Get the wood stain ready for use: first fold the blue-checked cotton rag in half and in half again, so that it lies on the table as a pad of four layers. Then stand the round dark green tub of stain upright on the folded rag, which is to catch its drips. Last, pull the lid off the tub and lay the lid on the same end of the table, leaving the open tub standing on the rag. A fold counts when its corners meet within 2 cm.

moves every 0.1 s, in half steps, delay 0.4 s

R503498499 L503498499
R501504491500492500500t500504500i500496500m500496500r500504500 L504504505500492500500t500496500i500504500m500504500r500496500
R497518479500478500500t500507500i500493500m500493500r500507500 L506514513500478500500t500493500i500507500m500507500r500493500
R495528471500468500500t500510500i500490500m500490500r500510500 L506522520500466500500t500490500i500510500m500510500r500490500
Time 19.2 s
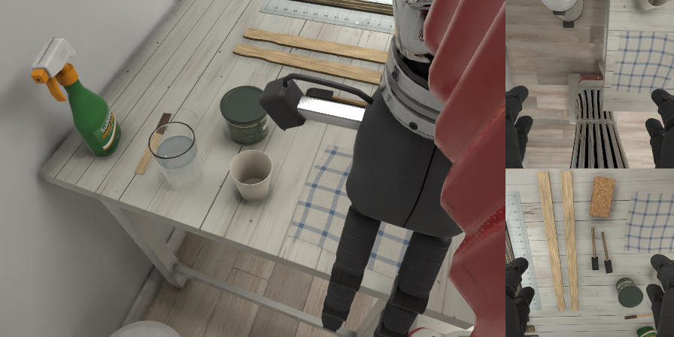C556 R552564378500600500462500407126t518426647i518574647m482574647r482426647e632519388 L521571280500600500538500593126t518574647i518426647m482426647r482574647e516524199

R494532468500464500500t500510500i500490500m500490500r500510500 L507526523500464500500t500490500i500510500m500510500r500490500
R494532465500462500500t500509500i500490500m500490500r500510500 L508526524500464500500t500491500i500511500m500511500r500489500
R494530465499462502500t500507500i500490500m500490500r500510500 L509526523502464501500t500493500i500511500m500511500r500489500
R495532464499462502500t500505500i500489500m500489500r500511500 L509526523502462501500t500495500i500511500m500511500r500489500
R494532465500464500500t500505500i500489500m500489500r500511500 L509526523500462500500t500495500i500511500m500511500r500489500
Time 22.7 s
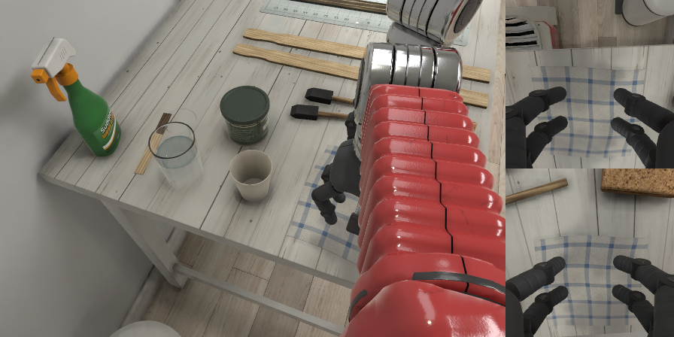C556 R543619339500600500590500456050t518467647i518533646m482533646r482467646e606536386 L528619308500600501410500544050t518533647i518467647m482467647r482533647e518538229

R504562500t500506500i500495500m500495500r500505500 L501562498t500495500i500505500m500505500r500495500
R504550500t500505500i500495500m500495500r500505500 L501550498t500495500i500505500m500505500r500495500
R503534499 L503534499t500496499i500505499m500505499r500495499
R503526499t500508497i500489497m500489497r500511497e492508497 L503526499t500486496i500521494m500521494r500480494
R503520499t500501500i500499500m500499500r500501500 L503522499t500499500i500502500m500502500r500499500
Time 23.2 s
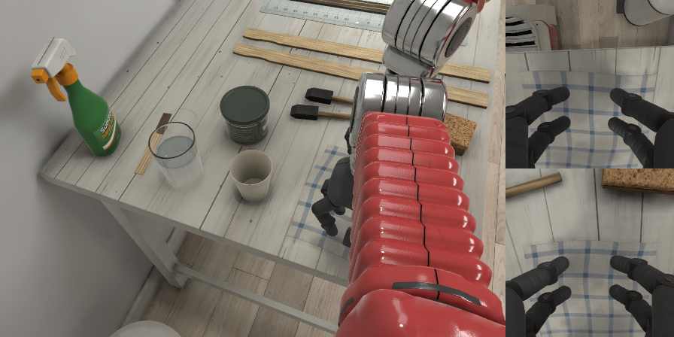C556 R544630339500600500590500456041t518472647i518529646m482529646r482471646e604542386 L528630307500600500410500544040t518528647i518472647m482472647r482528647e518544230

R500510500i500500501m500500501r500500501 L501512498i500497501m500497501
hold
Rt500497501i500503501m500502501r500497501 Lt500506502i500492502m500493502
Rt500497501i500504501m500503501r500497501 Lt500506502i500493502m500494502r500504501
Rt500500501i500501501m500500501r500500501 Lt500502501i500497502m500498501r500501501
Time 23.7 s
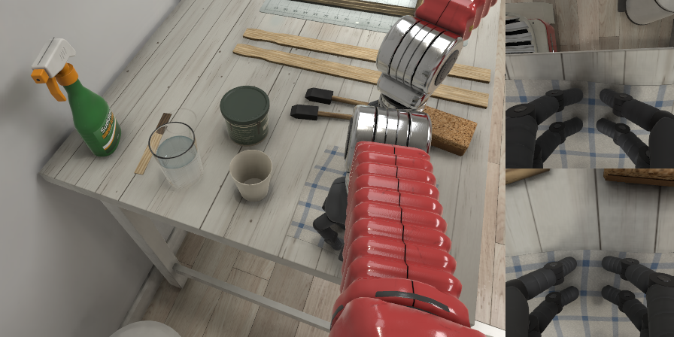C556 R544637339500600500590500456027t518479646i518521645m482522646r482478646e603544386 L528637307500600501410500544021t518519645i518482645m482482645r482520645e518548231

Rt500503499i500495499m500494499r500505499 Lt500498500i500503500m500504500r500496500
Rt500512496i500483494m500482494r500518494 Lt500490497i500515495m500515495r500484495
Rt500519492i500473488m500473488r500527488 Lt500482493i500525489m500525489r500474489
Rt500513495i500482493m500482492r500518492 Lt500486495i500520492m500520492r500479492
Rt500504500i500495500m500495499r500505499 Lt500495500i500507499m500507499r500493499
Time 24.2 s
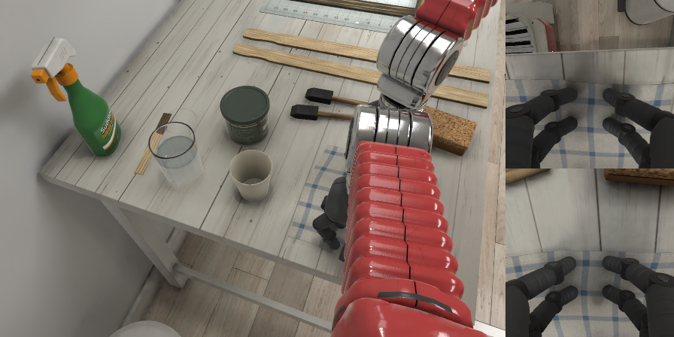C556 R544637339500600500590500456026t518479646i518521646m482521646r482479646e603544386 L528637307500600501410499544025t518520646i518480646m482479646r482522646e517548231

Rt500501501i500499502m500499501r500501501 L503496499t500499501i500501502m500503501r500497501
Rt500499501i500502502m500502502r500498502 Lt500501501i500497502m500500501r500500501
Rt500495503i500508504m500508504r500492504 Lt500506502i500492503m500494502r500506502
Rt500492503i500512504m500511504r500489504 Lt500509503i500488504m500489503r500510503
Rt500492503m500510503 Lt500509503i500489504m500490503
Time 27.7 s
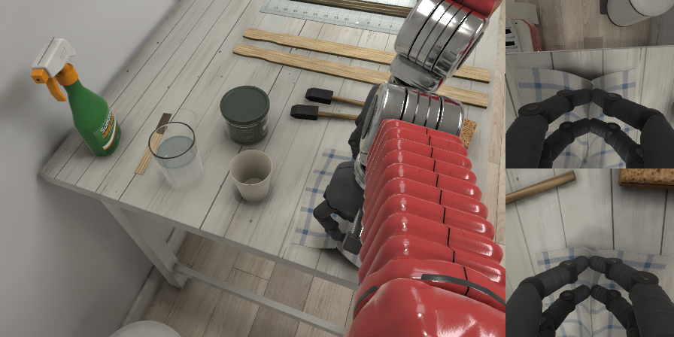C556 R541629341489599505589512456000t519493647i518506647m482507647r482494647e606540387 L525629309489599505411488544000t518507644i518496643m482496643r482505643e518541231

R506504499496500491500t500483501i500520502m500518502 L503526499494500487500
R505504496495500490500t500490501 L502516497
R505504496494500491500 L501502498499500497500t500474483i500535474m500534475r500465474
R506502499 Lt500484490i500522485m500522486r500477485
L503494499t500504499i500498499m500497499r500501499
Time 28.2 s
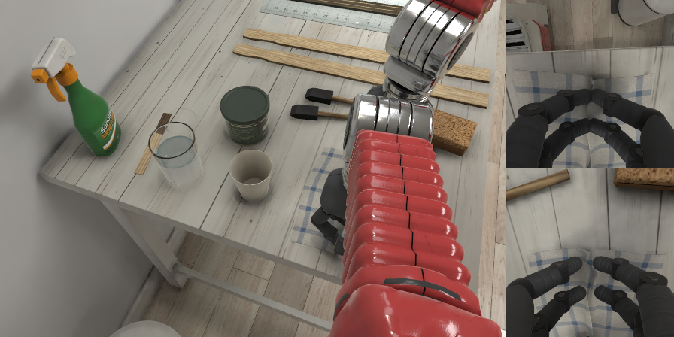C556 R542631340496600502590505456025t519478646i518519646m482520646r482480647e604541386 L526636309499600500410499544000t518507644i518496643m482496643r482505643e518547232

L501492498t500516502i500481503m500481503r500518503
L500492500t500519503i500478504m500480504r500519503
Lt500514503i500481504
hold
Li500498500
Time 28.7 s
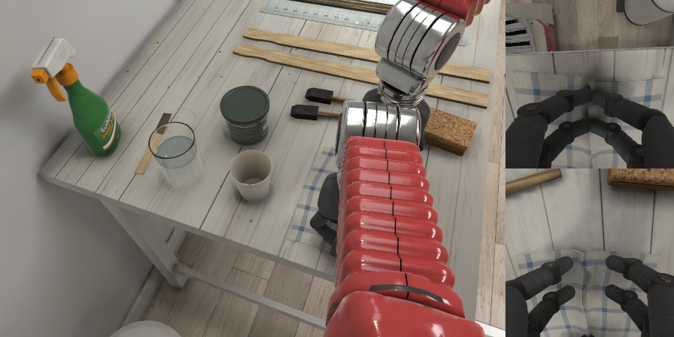C556 R543632340500600500590500456034t519475647i518525647m482525647r482475647e604542386 L526636308500600500410500544002t518511644i518493642m482492643r482509644e518548232

hold
R501500498 Lt500498500i500502500m500502500r500498500
R497506498 L501496498t500499500i500501500m500501500r500499500
R493514496 L499498497t500490497i500514496m500515495r500486496
R493518496 L498500496t500499500i500501500m500502500r500499500
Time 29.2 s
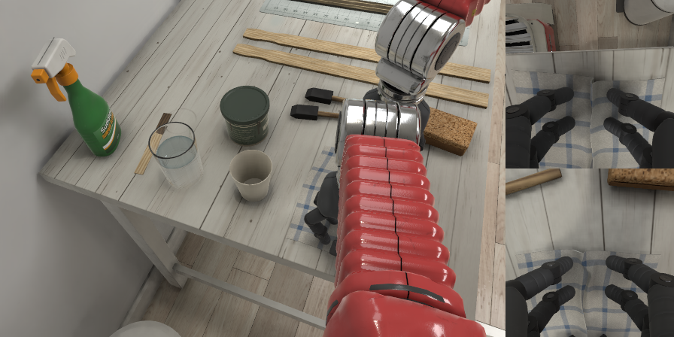C556 R543632340500600500590500456034t519475647i518525647m482525647r482475647e604542386 L526636309500600500410500544034t518525647i518475646m482476647r482524646e518548232

R497516498 L498502496t500497499i500504499m500504499r500496499
R500514500 L499506497t500488496i500516494m500516494r500484494
R501512498 L501508498t500500501i500498501m500497501r500502501
hold
Lr500511504
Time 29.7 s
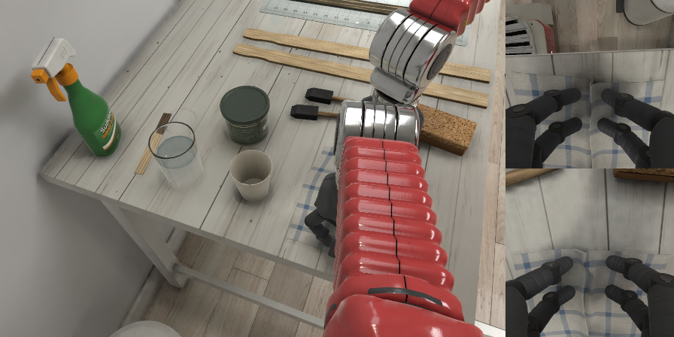C556 R541636339500600500590500456034t519475647i518525647m482525647r482475647e602544385 L525636308500600500410500544024t518521646i518481645m482482645r482519645e518548231

Rt500499500m500501500 L500500500t500506502i500495502
Rr500499500 Li500497501m500497501
Ri500501500 Lt500504501i500497501m500497501r500502501
Lt500504501
Rt500503500i500498500m500498500r500502500 Lt500501500i500499500m500499500r500500501
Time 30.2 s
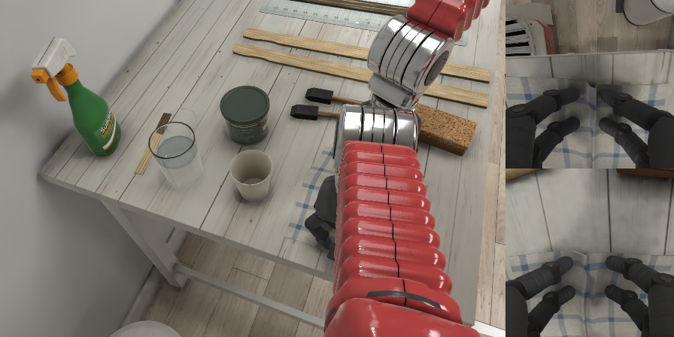C556 R541637339500600500590500456034t519475647i518525646m482525647r482475647e601545385 L525637308500600500410500544022t518519646i518481646m482481646r482519646e518549232

Rt500510497i500487496m500486496r500514496 Lt500492497i500511496m500512496r500489496
Rt500520492i500472489m500471488r500529488 Lt500482493i500524490m500525490r500476490
Rt500526489i500464483m500464482r500536482 Lt500475489i500534483m500534482r500466482
Rt500515494i500479491m500479491r500521491 L503498499t500483493i500523489m500523488r500477488
Rt500507499i500491498m500489497r500511497 Lt500491497i500513495m500514494r500485494
Rt500504500i500495500m500493499r500507499 Lt500494498i500509497m500511496r500489496
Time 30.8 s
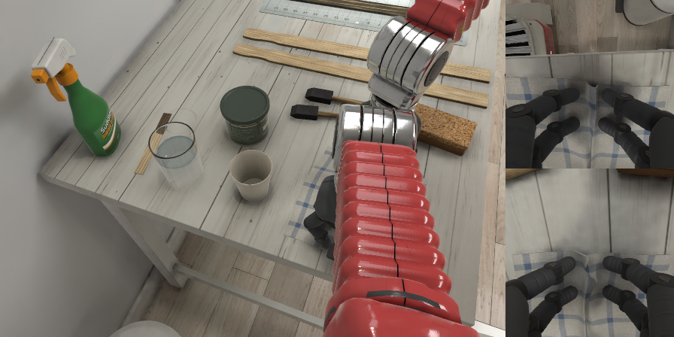C556 R541638339500600500590500456012t519485644i518513643m482512643r482487643e601545385 L525638308500600500410500544008t518513643i518489643m482490643r482510643e518549232

Rt500493503i500508505m500507504r500493504 Lt500492498i500510497m500512496r500488496
Rt500500501i500499501m500497500r500503500 Lt500488495i500516493m500518492r500483492
Rt500507498i500490497m500489496r500511496 Lt500486493i500519490m500521489r500479489
Rt500517492i500476487m500476487r500524487 Lt500480489i500527484m500528483r500472483
Rt500524486i500468478m500467478r500533478 Lt500478487i500529481m500530480r500469480
Rt500527484i500465475m500463474r500537474 Lt500474484i500534476m500535475r500464475
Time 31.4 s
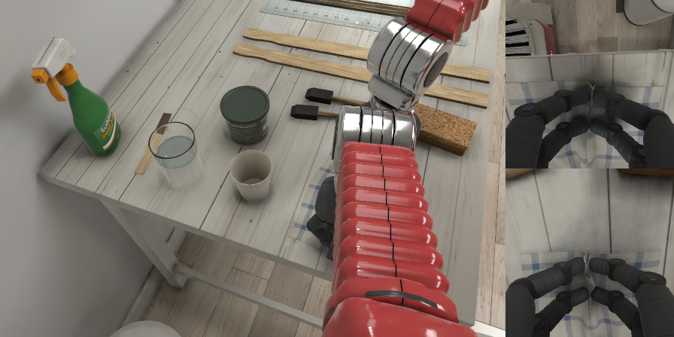C556 R541637339500600500590500456005t519487644i518509644m482510644r482490644e601545385 L525638308500600500410500544000t518509644i518494643m482492643r482507643e518549232

Ri500465474m500463473 Lt500473483i500535475m500536474r500464474
Rr500537473 Lm500537473
Rt500527483 Lt500473483i500535474r500467475
hold
hold
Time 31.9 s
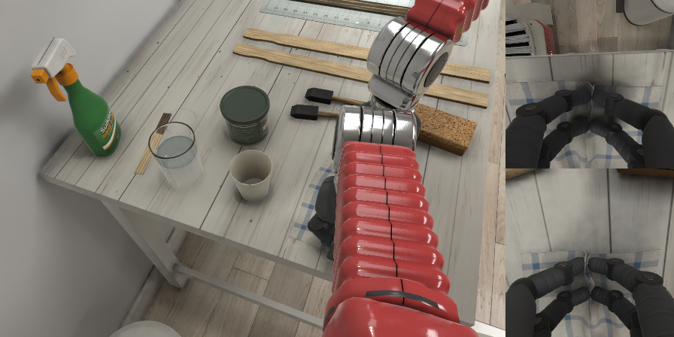C556 R541637339500600500590500456000t518490644i518506643m482508643r482493643e601545385 L525637308500600500410500544000t518509644i518494643m482494643r482504643e518549232

R494480506505500508500e504484500 L493480503504500509500
R485460509510500518500e511472502 L483460508509500520500
R476444511515500526500 L476444511513500525500
R470438514515500528500 L472438515515500528500
R463442517514500530500 L465442518516500531500
R457444523516500531500 L457444523516500531500
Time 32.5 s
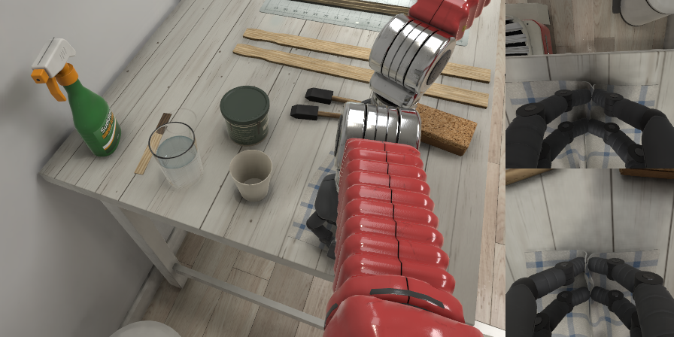C556 R539634340494600503589507456000t518490644i518506643m482508643r482493643e602542386 L523634309493600503410493544000t518508644i518494643m482495643r482504642e518545231

R453448525516500531500m500463473 L455448523516500531500
R453452522515500528500e504484498 L453452525514500530500e512464503
R456458522515500526500e502484497 L457458523512502526500e511470505
R468468517511500521500 L468468517511500521500i500535475
R482480510506500513500 L482480510507500511500
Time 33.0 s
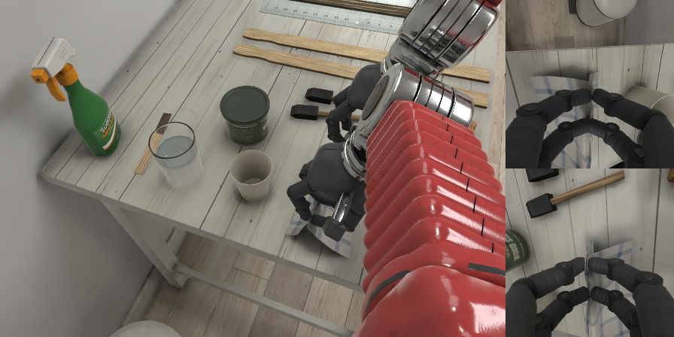C556 R528619346467593516583537459000t518490644i518506643m482507643r482492643e607537386 L512619314467593516416463541000t518509644i518494642m482495643r482504642e520533230

hold
hold
hold
hold
hold
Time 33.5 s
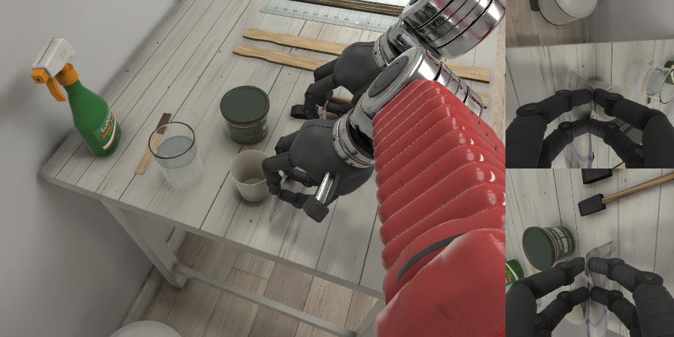C556 R520612350453585523576552462000t518490644i518505643m482507643r482492644e607535386 L504612319453585523424448538000t518509644i518495642m482495643r482504642e522529230

L501496498
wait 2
R520514491505500508500 L518514490504500509500
R537530483510500518500 L535530482510500518500
R550540477511500524500 L551540475511500524500
R553542472513500525500e499542509 L553542472513500525500t500472482e503504514
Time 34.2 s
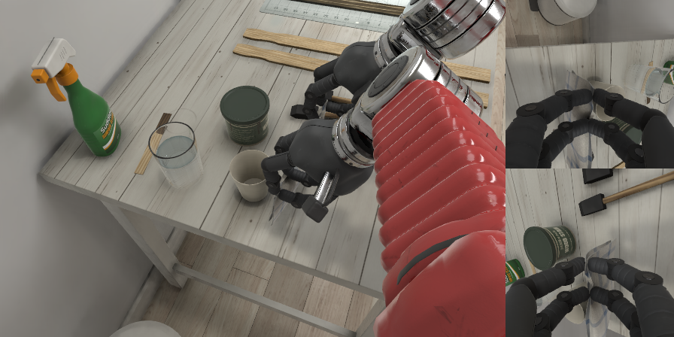C556 R520612350453585523576552462000t518490644i518505643m482507643r482492644e607535386 L504612318453585523423448538000t518509644i518495642m482495643r482504642e522529230

R554544470509500520500e493542503 L555544473512500519500
R551540471506500513500r500538472e488540500 L552540474507498511500
R552540474 L554540475501500506500
R549536474 L548536476
R545534477e500544504 L545536477
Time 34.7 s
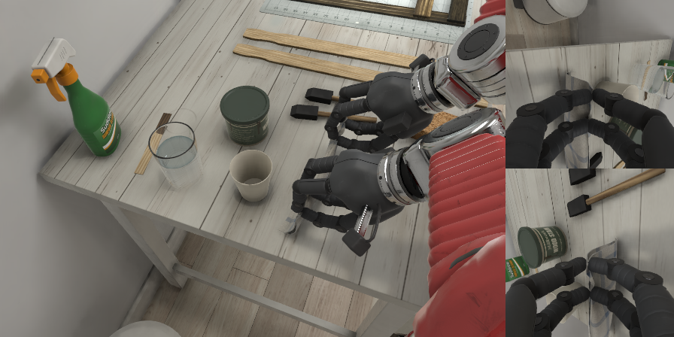C556 R530622345439574530566568468000t518490644i518505642m482507643r482492644e608544389 L514621313440574531434432533000t518509644i518495642m482495643r482504642e523531235

R538526481e506548506 L538526481
R524516489 L524514489
hold
L501498498
hold
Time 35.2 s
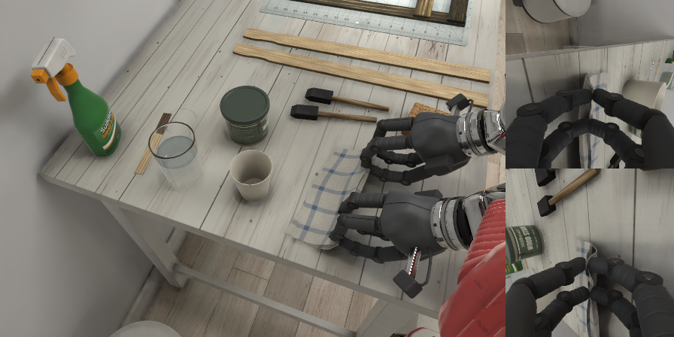C556 R543632338437571531564570469000t518490644i518505642m482507643r482492644e607555389 L527632307437571532437429532000t518509644i518495642m482495643r482504642e524538240

hold
hold
hold
R503496499
Rt500523486i500469479m500468478r500534477 L501496498t500476486i500530480m500531479r500471480
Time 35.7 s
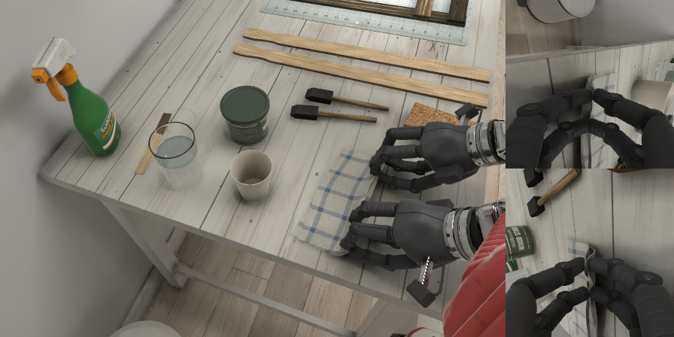C556 R545633337437571531564570469000t518490644i518505642m482507643r482492644e607557389 L529633306437571531437430532000t518509644i518495642m482495643r482504642e524539241

R504494498t500512495i500485493m500483492r500518491 L504494498t500487494i500515493m500516492r500486493
R504492498t500495501i500507502m500506502r500495501 L504494498t500504501i500493503m500494502r500508503
R506490499498500499500t500487502i500518504m500516503r500485502 L504492498t500513502i500483504m500484503r500518504
R507484497493500489500t500482502i500524503m500522503r500479502 L508484495495498490500t500518502i500476504m500481503r500520503
R510474495489500476500t500486502i500518503m500517502r500484502 L510474495489500479500i500481502m500484502r500516502
R511466493486500470500t500495501i500507501m500508501r500493501 L513468494485502472500t500506501i500491501e493464467
R510462495484500466500i500501500 L513468494483504470500t500501500i500499500e493468467
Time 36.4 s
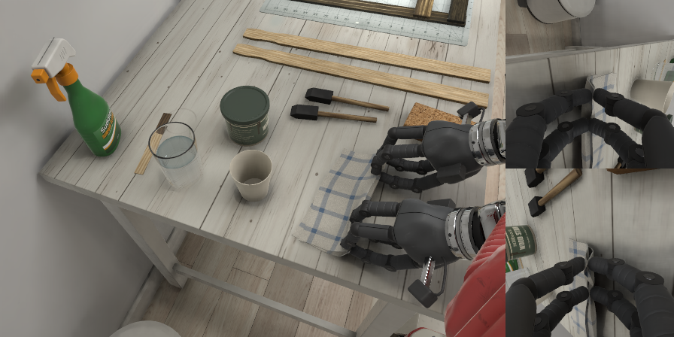C556 R545632337437571531564570468009t518486645i518511644m482511645r482488645e607556389 L529633306437571531437430532007t518513645i518490644m482490645r482510645e524538240

R495448504483500468500t500497500i500503500m500503500r500497500 L509472501483512475500e493472470
R476434511484500469500t500493500i500507500m500507500r500493500 L505478508482520479500r500501500
R459422519486500470500t500490500i500510500m500510500r500490500 L501484513485528486500
R443418526487500473500t500489500i500511500m500511500r500489500 L499490513488534493500
R428430535487500475500t500489500i500512500m500511500r500488500 L496492514489536495500
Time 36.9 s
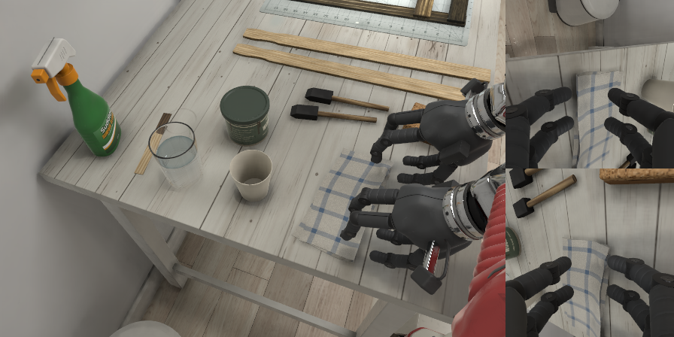C556 R547624336458588521579547461039t518473647i518527647m482528647r482473647e612544390 L532626305456587523424450542037t518526647i518473647m482474647r482525647e522531232

R417450542488498478500t500489500i500512500m500512500r500488500e458480476 L498492515489536495500
R409474547492496483500t500489500i500512500m500512500r500488500 L497492517488536497500
R404490548494496487500t500489500i500512500m500512500r500488500 L497492517489536498500
R404498548495496490500t500490500i500510500m500511500r500489500 L498492515489536498500
R405498549496496491500 L498494515489534495500
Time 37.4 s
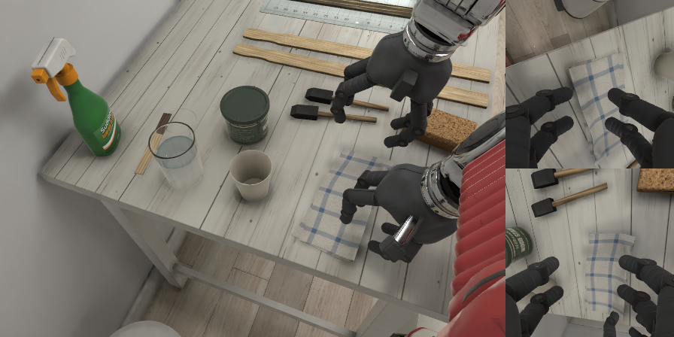C556 R531607344481598509588521457071t518456647i518543647m482543647r482457647e608534386 L532624308470593522437463568037t518526647i518474647m482474647r482526647e521530229

R412498549496498491500 L498494515490532496500
R418500543497498493500 L499494513490530496500e504502509
R432500537499498494500 L500494512492526497500e503500507
R447500528499498494500 L499492509494520498500e501504506
R453498525500498496500 L498494506494516498500e500508504
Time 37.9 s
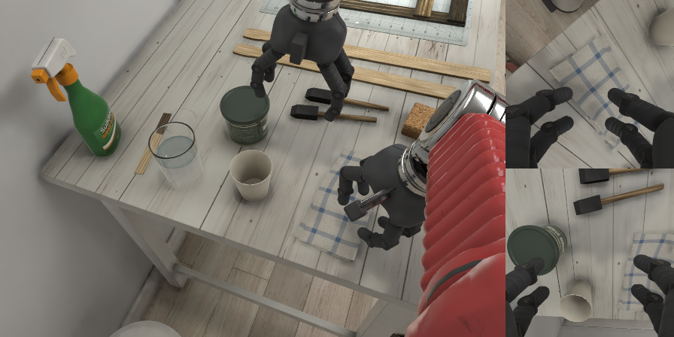C556 R506605356493600503591508460097t518443647i518556647m482557647r482443647e589538376 L531623313480596521461473588037t518526647i518474647m482474647r482526647e520532230

R456500524500498496500 L500496507494516498500
R460502522499498497500 L499494509494518498500
R473516513 L498494511492526497500
R483524508501500498500 L498492515490532496500
R492516505 L498494518489534498500
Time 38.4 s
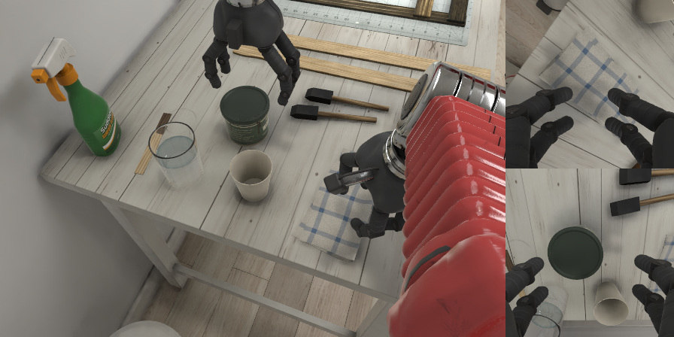C556 R490606364499600500592501462097t518443647i518556647m482557647r482443647e573544360 L531622316486598517479480596037t518526647i518474647m482474647r482526647e521533232

R499502502 L498492518489536498500
L498492515489536495500
L499492516489536495500
L498494515489534498500
L497492517489534498500
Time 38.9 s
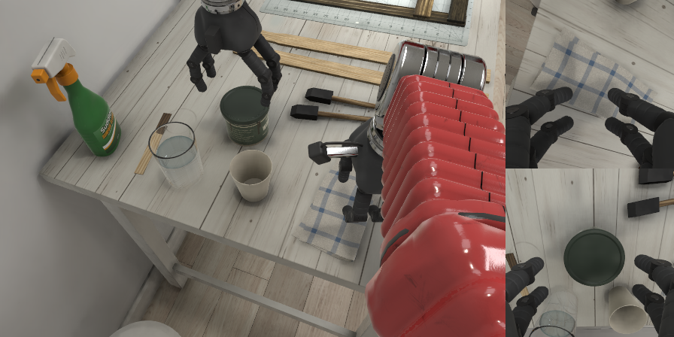C556 R486610366500600500593500462097t518443647i518556647m482557647r482443647e567550351 L530621319493599512506489599037t518526647i518474647m482474647r482526647e522537235

L499492516489532498500
L501494513492528497500
L500496507496516500500
hold
L501498498500500500500
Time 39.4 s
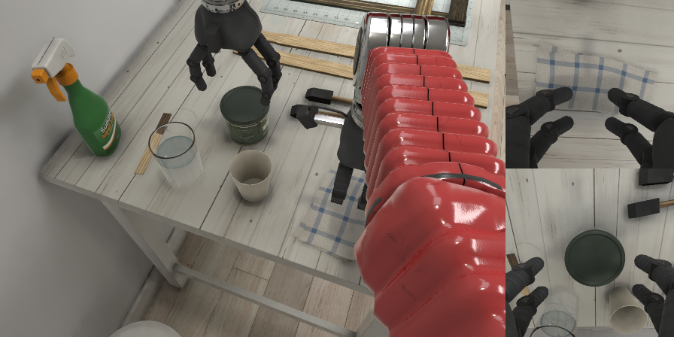C556 R486610367500600500593500462097t518443647i518556647m482557647r482443647e567550351 L529620323499600502538498593037t518526647i518474647m482474647r482526647e524541243

hold
hold
L500516500500502500500
L498538499500506500500
L497554498500508500500
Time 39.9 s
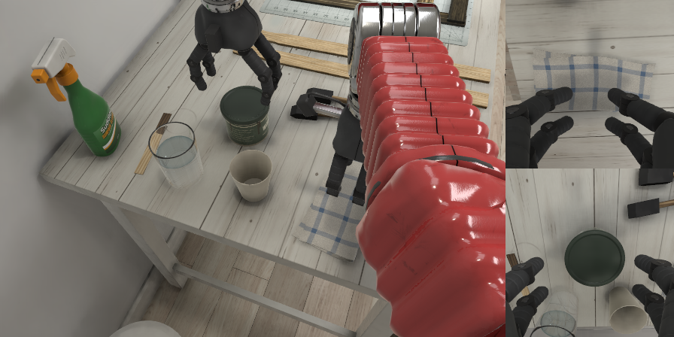C556 R486610366500600500593500462097t518443647i518556647m482557647r482443647e567550351 L529620324500600500544500590037t518526647i518474647m482474647r482526647e525542244

L496554500500508500500
L500544500500506500500
L501532498
L501522498
L501518498
